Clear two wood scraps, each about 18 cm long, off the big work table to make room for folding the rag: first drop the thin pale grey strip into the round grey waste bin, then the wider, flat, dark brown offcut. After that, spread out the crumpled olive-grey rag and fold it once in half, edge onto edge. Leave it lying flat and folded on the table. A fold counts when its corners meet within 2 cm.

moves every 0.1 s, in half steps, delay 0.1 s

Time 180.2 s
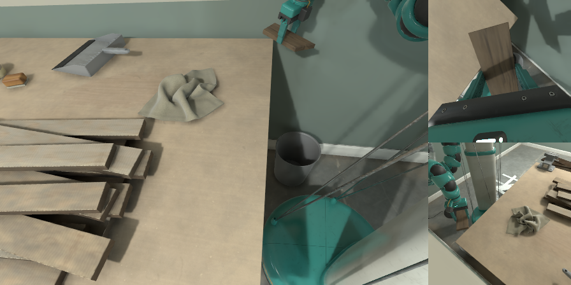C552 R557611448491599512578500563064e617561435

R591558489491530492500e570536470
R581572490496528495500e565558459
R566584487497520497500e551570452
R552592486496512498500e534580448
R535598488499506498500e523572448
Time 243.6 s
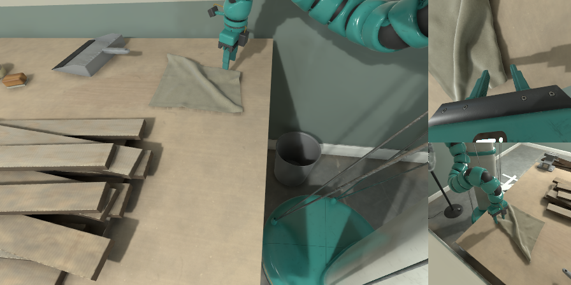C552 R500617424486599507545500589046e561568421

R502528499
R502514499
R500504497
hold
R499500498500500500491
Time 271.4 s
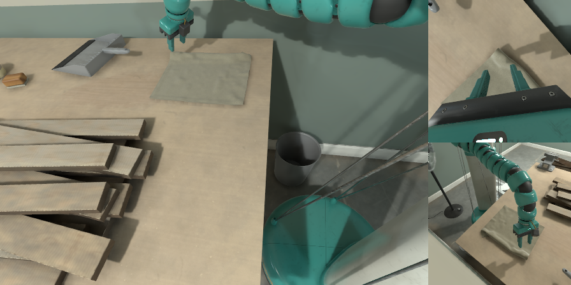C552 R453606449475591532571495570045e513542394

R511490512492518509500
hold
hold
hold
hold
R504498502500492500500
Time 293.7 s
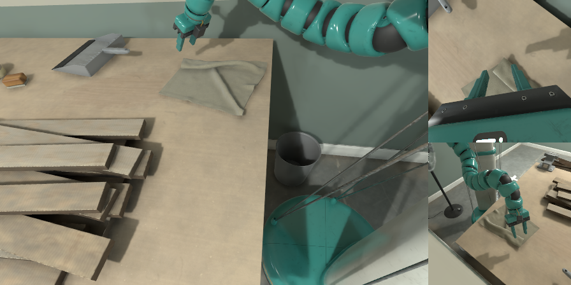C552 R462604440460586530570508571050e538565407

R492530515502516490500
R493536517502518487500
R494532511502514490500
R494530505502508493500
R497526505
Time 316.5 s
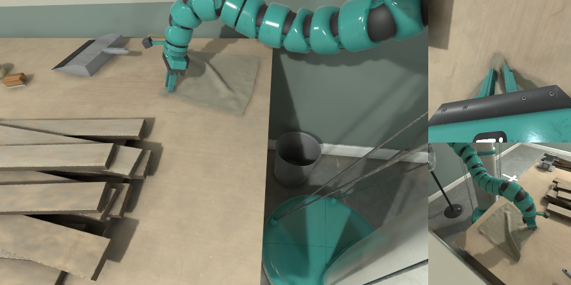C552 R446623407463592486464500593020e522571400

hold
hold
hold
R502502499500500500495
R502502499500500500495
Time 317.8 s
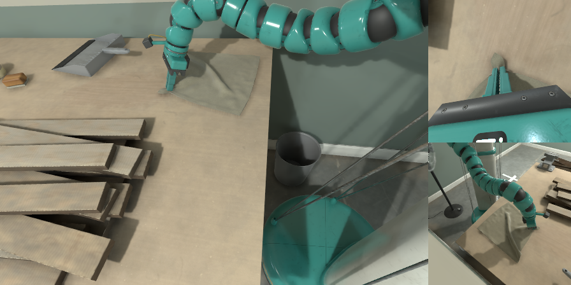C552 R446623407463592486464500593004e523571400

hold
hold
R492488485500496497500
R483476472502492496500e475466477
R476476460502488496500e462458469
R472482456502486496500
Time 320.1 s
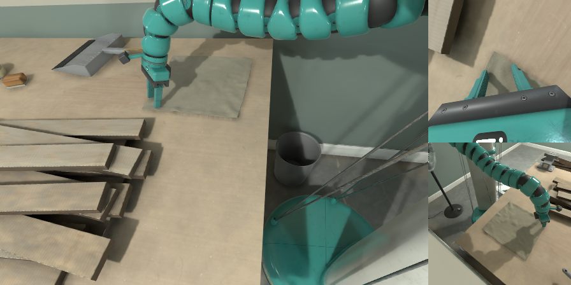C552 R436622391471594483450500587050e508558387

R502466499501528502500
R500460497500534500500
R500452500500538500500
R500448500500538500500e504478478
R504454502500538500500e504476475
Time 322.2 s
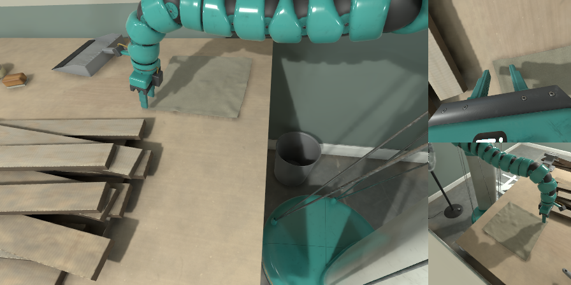C552 R433621387474596506522500597042e503550369

R498522494
R502512499
hold
R502500499
R502502499500500500492
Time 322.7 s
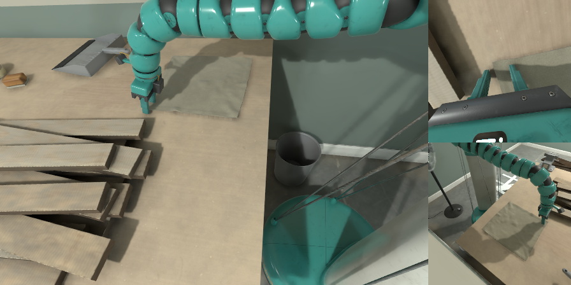C552 R432624386473596507523499597042e503550369

hold
R502500499
hold
R502500499498500501497
hold
R502500499500500500494
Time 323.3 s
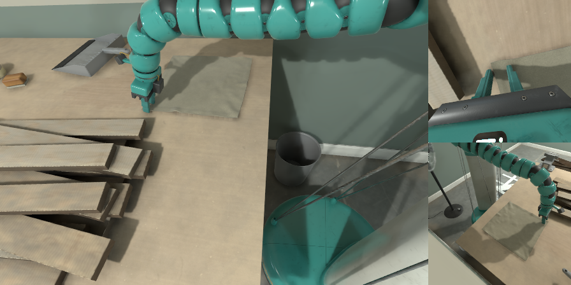C552 R432624386473596507523500597031e503551369

R503500500
R504500505499500498491
R504502507
R504500507498500501493
R504500507
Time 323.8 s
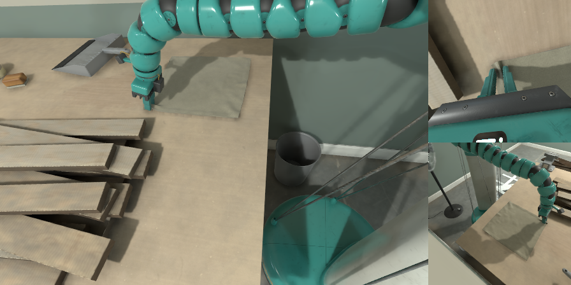C552 R433624388474596507523500597010e503550370

R504502507500500500495
R504502510500500500495
R505502509
R506502510
R506502510
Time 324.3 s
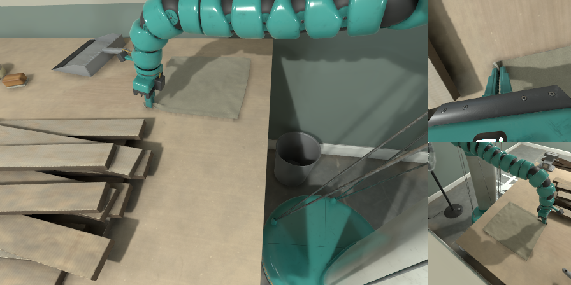C552 R433623390473596506522500597005e503551371

hold
hold
hold
R505482509
R507458520501500502500
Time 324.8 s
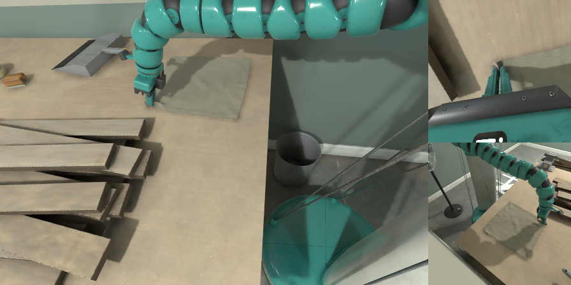C552 R434622391473596506523500597005e504551372

R508432533501498504500
R513420545501498504500
R516420561501500504500
R518428575501500504500
R520442586501498504500
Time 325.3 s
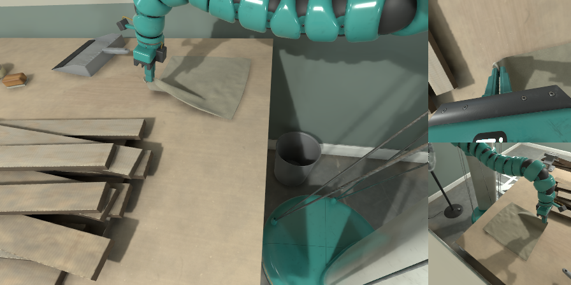C552 R437604405469595507522500598005e509547381

R524460596501498504500
R523474599500500506500
R525484601501500507500
R526500599502498506500
R525516598502498506500
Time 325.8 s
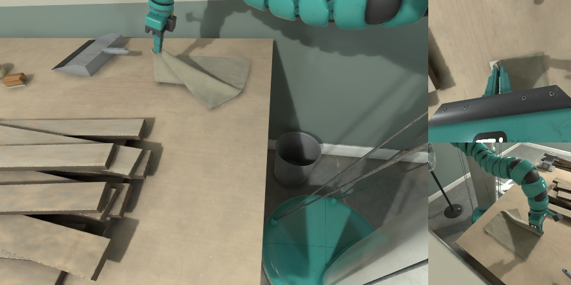C552 R442598431464593507520500598005e513543399

R523532589502498506500e515502556
R519540579502500506500
R516540558501500504500
R510530539501500504500
R506518519
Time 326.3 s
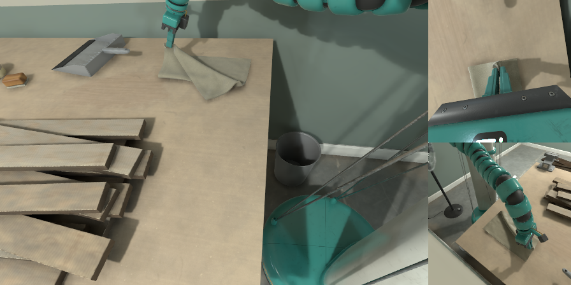C552 R447608450461592508520500598005e516545411

hold
hold
hold
R500498497
R502500499
R501514504501502502500
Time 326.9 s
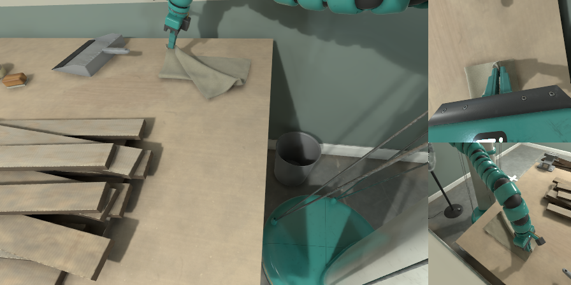C552 R447609451461592508520500598005e516545412

R501530510501504502500
R501538510500504500500
R504538510
R502538506500502500500
R504532505501502502515
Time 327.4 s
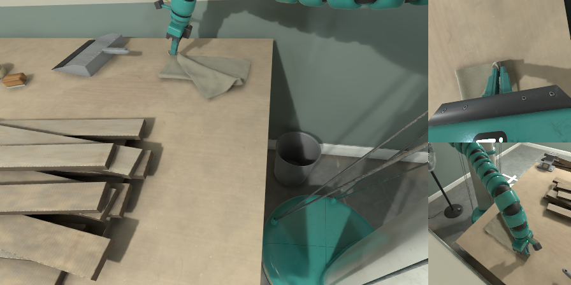C552 R447618454461592509522500597005e515548414

R503518500
hold
hold
hold
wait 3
R505494514501504502525
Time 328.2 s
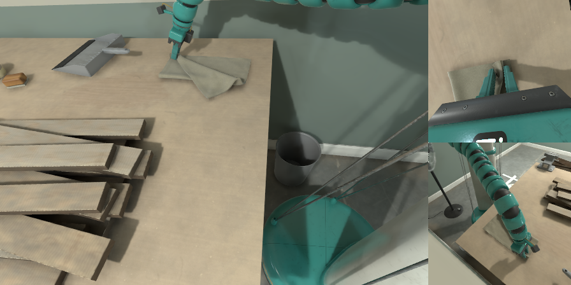C552 R447621454460591510523500597020e516549415

R509490532501506504500
R514482546504510507500
R517472549506512510500
R510450536506514510500e513486497
R507430517504518507500
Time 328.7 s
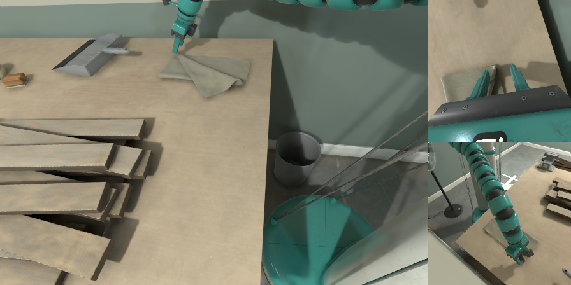C552 R450615465456588516532498595045e519548417

R514432482500520503500
R524448452496520498500
R526470442493518495500
R521486452495512497500
R518496460496508498500
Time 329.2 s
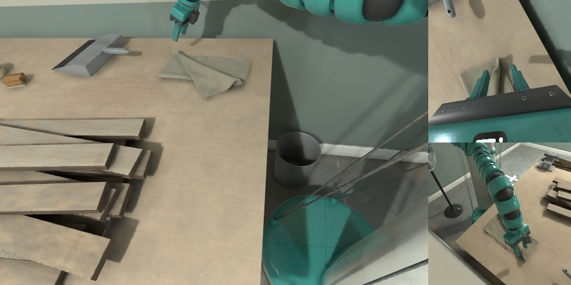C552 R455603456458588520546501589045e522544405

R517498461497508497500
R518498463497508497500e510510472
R516498467497508497500e522530489
R514494474497508500500e532548515
R513500470496504498500e537550526
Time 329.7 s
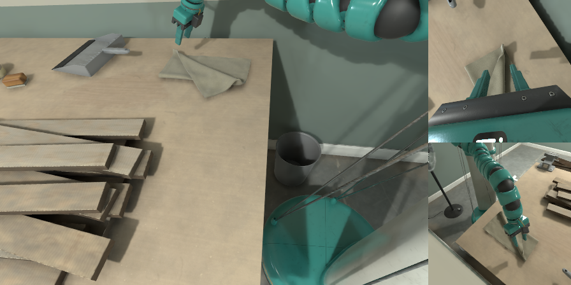C552 R459602448461589521552503585045e528549400

R515504468497504497500e530540525
R515504468496504498500e526526517
R513502470496504498500e523518514
R515502471496506498500e520516514
R513500472496506498500e516512512
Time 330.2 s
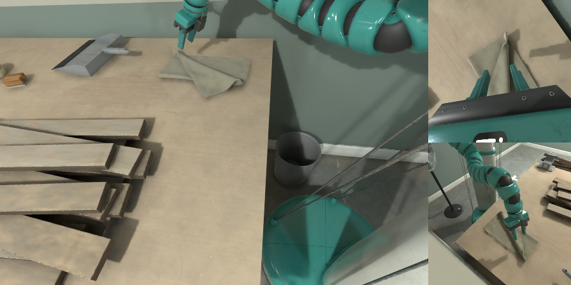C552 R463603440463591521556504583045e536556404

R520498459494508500500e525512516
R532500437492512497500e534514518
R539498420492516497500e534512515
R541500416492516499500e537508512
R539500417491516502500e533512513
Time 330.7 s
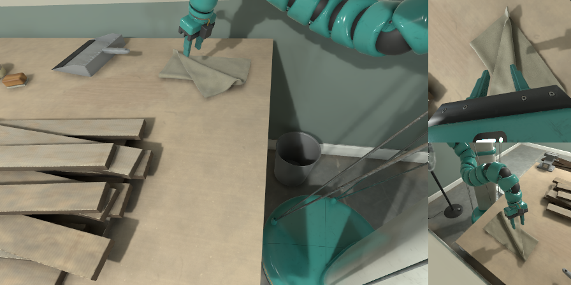C552 R471602424466592521565507576045e545559408

R542500418491516508500
R542498418493516514500
R534500427493514514500
R525502443492510509500
R513500470494506505500e502528496
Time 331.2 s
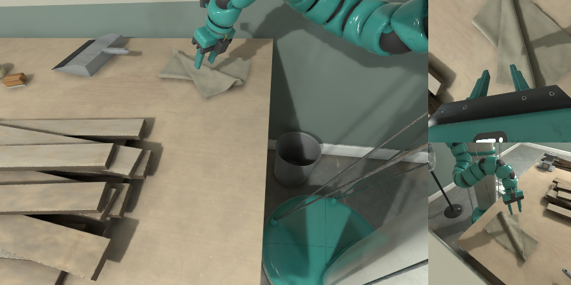C552 R480602405460589522573517566045e554562410

Re497524497
R500498497
R499498498
hold
hold
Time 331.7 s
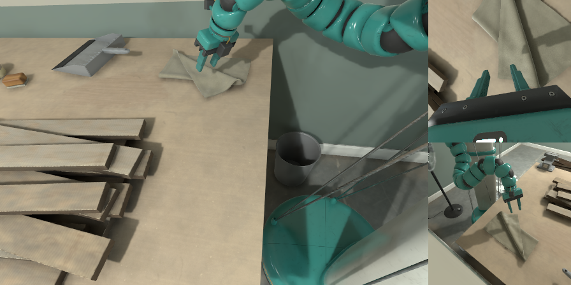C552 R481602404460589521574518565045e554565409

hold
R499500498
hold
R499498498
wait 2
R498514494499504493495
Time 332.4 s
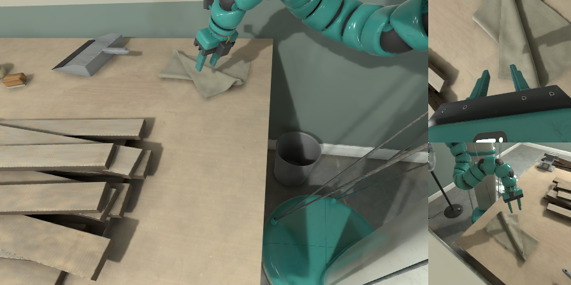C552 R481602404460589521574518565045e553565409

R494530490497508487500
R490544485496510480500
R488552481494512476500
R488556481493514474500
R493554483494514476500
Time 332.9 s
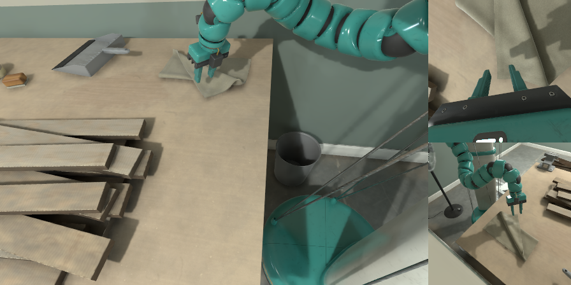C552 R478614401478596519582507557040e542568399

R495542486497510481500
R498532489498506489500
R499526493
R499524496
R500514500
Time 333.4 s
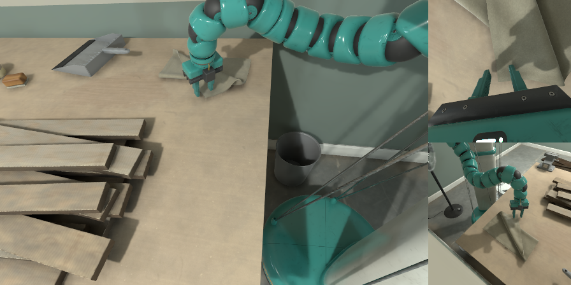C552 R477623399489598517585500553040e537572393

hold
R502502499500500500492
hold
hold
hold
R502502499500500500492
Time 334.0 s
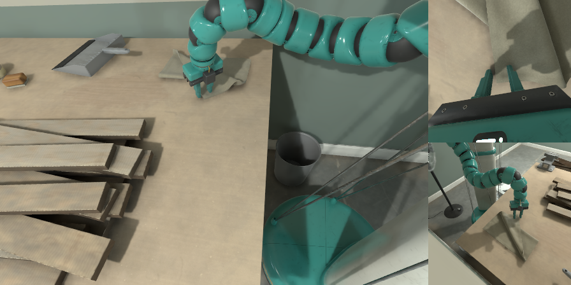C552 R477624399489598518585500553032e537572392

R503502500
R507502502500502500492
R508502503e508494506
R508502503500500500493
R508502503
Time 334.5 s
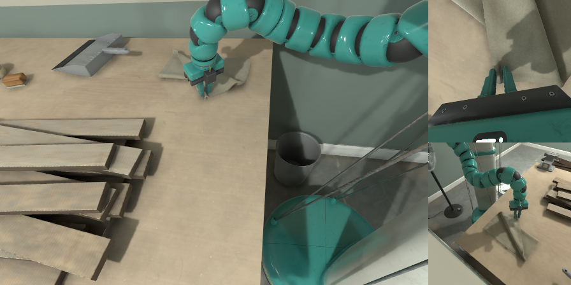C552 R478624400489598518585500552008e538571394

R510502505500500500495
R511502504
R511502504
R510502505
R508502503
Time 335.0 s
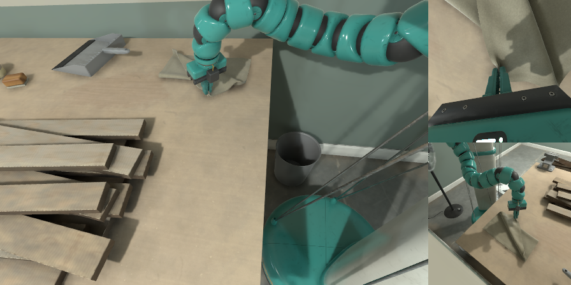C552 R480624401489598518585500552004e540571396

hold
R504502499
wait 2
R505488509501494504500
R506474519504486510500
R511462533506478516500
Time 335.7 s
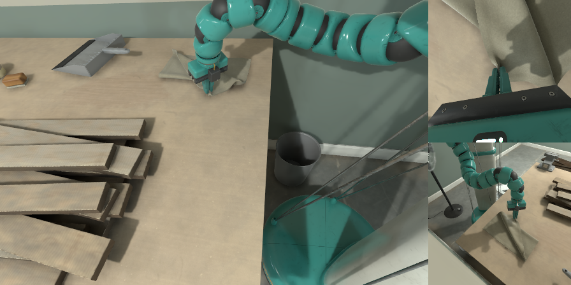C552 R481622402486597519584502555004e543570399

R514454541508472515500
R523452547506466510500
R529458554505462503500
R537470560506462498500
R546480564506462495500
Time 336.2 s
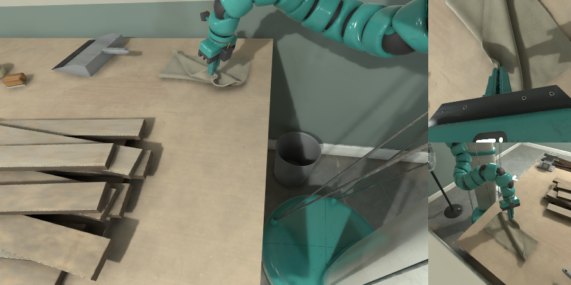C552 R486611415473594518564504576004e556565414

R552492566506462495500
R558500563508462493500
R562508558508464493500
R559512549506466495500
R550512536503472495500
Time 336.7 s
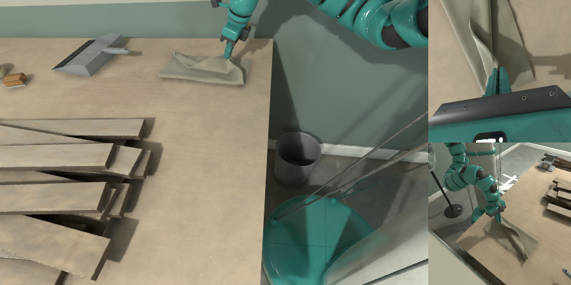C552 R501611432472595515535496593004e573565427

R538512522503480495500e529528517
R522508510503488497500
hold
hold
hold
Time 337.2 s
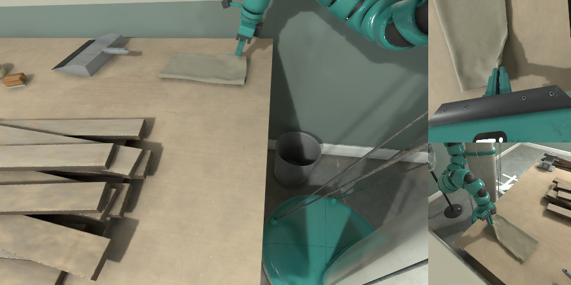C552 R508613436472595513523494597004e577569429

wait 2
R504506502496500493500
R510514505490500485500
R511520506487500482500
R511522506488502481500
R512526505494500487500
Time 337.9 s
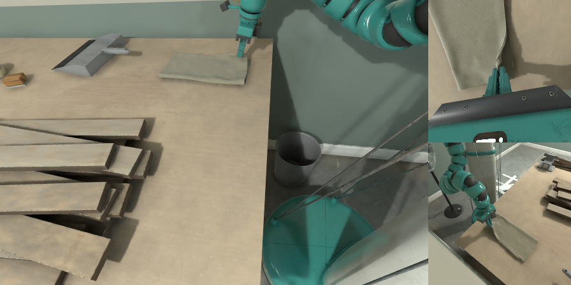C552 R510617438482598505523499597004e572569429

R513530502498500494516
R508520501
hold
R499498498
hold
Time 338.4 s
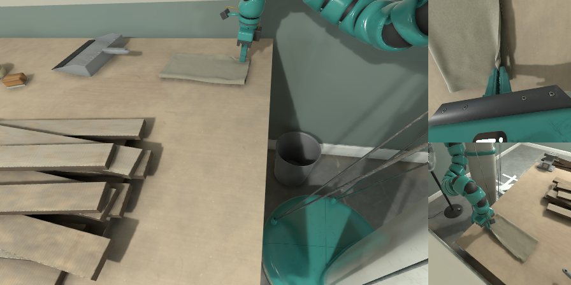C552 R512622439486599503523500597016e572571429

hold
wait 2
R505494514501500502525e512492505
R508490533504500505500
R513482548508500509500
R511470549512500514500
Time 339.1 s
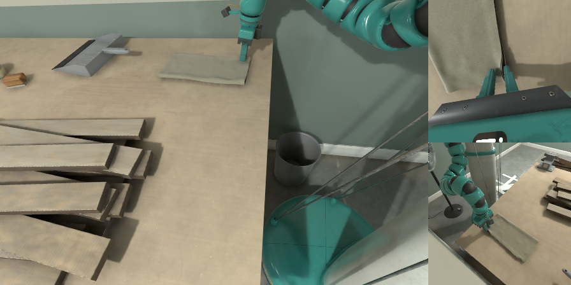C552 R513620444484599505523499597032e576569431

R508446536515500517500
R499426517516500518500
R472428487515500517500
R447444461510500515500
R443468454504500510500e457508485
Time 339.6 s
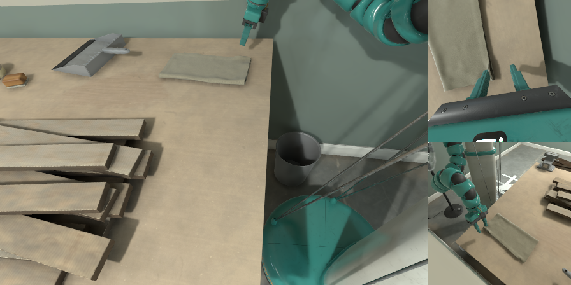C552 R510605448470594517523490597045e580563433

R456486462500500506500e460512482
R476494479
R491498492
hold
hold
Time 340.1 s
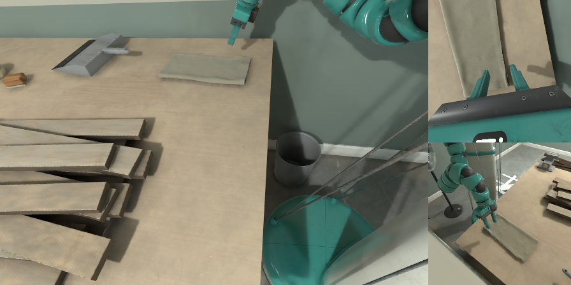C552 R503602442466592518524490597045e574564430

R486494481500502500500
R468490461500504503500
R450486443501504507500
R439484431504506510500e457492466
R434482422501508510500e450492459
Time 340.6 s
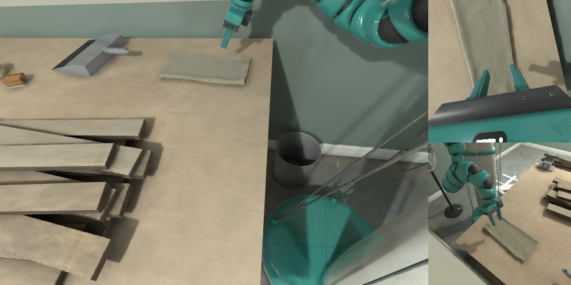C552 R493600431463591519528491596045e566564425

R433480421499508508500e441488454
R431480419497506508500e439486452
R431482419495506507500
R433480421496506511500
R433480421499508514500
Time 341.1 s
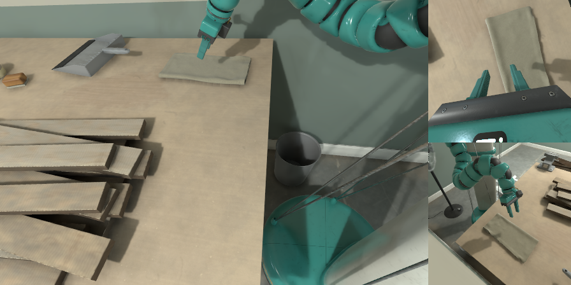C552 R476595411457588519534496594045e550562411

R433482421496508511500
R433482421494506508500
R435482424493506504500
R441482427494506502500
R453486440496506501500
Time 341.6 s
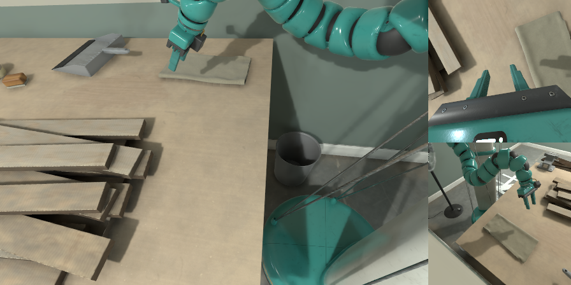C552 R459591391454587517540503591045e535561392

R466488458
R484496479498502501500
R496498493
R502498499500500500500
hold
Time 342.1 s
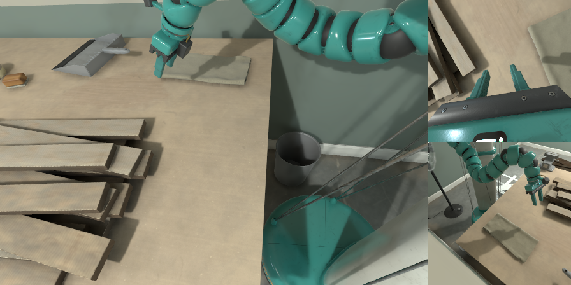C552 R454590385454587517542505591045e530559386

hold
hold
hold
hold
hold
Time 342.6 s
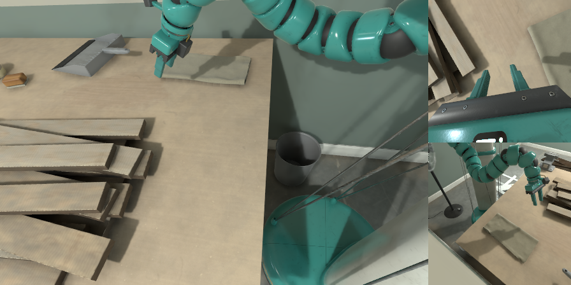C552 R454590385454587517542505591045e530559386

hold
hold
hold
hold
hold
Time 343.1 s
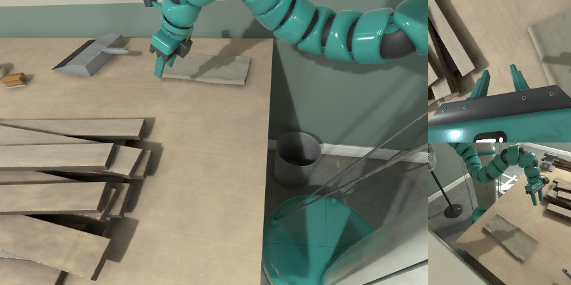C552 R454590385454587517542505591045e530559386

done
